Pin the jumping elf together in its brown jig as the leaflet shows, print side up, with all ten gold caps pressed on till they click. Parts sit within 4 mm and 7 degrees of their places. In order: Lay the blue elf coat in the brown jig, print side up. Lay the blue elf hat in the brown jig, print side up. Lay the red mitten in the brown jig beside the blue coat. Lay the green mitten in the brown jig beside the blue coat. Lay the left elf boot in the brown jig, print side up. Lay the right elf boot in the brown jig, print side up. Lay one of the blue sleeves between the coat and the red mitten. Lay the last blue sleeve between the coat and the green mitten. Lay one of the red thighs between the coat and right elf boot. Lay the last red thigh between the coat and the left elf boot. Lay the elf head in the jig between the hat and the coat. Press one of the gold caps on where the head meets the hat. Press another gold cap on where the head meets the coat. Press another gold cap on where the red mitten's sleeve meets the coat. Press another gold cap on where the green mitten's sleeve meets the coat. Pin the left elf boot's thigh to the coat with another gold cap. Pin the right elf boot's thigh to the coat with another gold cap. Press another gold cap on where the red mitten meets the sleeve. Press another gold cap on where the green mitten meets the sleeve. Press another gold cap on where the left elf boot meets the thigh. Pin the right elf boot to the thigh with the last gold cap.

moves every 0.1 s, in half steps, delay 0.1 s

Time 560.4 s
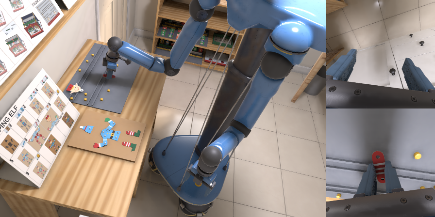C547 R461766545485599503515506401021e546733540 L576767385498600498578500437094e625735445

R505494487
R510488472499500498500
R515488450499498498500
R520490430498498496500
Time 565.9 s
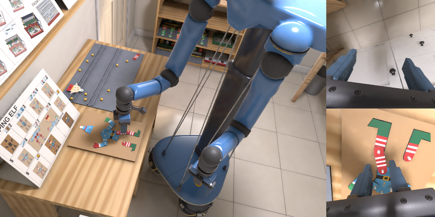C547 R490766454500600500522500403035e542728512 L576767385498600498578500437094e625735445

R495492533500494500500
R489492555498492501500
R485492576497488503500
R483494597496484506500
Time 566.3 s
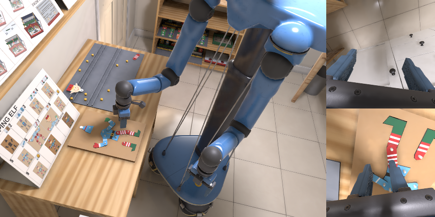C547 R488764466499600498529499404035e544730518 L576767385498600498577500437094e625735445

R483498607497482508500
R485498611499480507500
R486498613501480506500
R489500616502482506500
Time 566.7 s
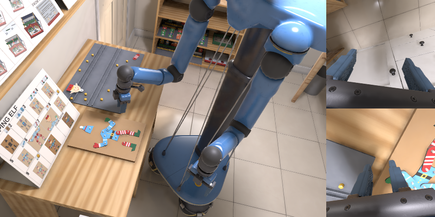C547 R484764490494600495543498410035e552734530 L576767386498600498578500437094e625735445

R494500618504482505500
R496500622506480504500
R496502622508480503500
R500502620507482501500
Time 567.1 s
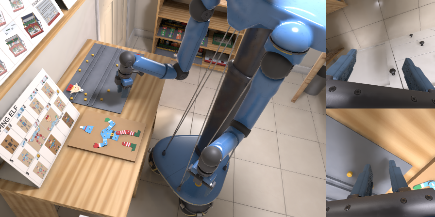C547 R483764516491600497556502417035e560735537 L576767385498600498578500437094e625735445

R504502620507482501500
R508500619507482501500
R507500617507480501500
R508502619507480501500
